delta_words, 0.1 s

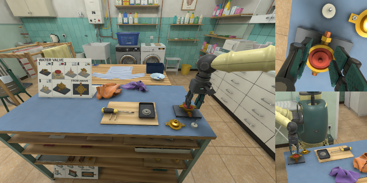R 315 378 451, 0 100 0, -100 0 8, 43. Camera 474, 0 55 84, 100 0 0

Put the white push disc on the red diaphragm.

R right 1 down 1 near 48 tipaway 0
